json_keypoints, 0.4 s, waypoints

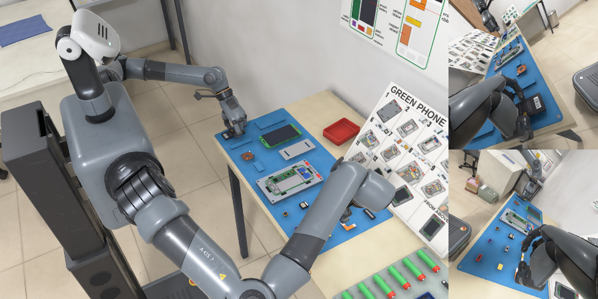R 521 -280 110, 0 1 -100, 15 99 1, 9, tips 17 28 107, 25 64 109, 6 44 75, -13 40 67. L 465 255 9, 0 0 -100, -21 98 0, 19, tips 17 -21 108, 26 -70 109, 6 -44 71, -13 -40 63. Base. Camera 71 -787 981, 23 69 -69, 91 -41 -11
{"right": {"points": [520.8, -280.4, 230.2, 519.1, -293.8, 110.1, 523.5, -265.3, 110.3], "thumb": [17.4, 28.5, 107.4], "index": [25.5, 63.8, 108.6], "middle": [5.6, 43.8, 74.9], "ring": [-13.1, 40.3, 66.9]}, "left": {"points": [465.0, 254.9, 128.7, 460.9, 274.5, 8.7, 469.2, 236.1, 8.6], "thumb": [17.3, -21.1, 107.9], "index": [26.1, -69.9, 109.1], "middle": [5.6, -44.1, 71.0], "ring": [-13.2, -40.3, 63.0]}, "base": [0.0, 0.0, 0.000]}

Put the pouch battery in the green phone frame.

{"right": {"points": [520.8, -280.4, 230.3, 519.0, -293.8, 110.2, 523.5, -265.2, 110.4], "thumb": [17.5, 28.3, 107.4], "index": [25.4, 63.9, 108.7], "middle": [5.6, 44.0, 74.9], "ring": [-13.1, 40.3, 67.3]}, "left": {"points": [465.1, 253.5, 136.3, 462.5, 265.9, 16.4, 467.7, 241.8, 16.3], "thumb": [17.5, -25.6, 105.9], "index": [26.1, -65.4, 107.6], "middle": [5.6, -44.1, 66.9], "ring": [-13.2, -40.3, 58.8]}}
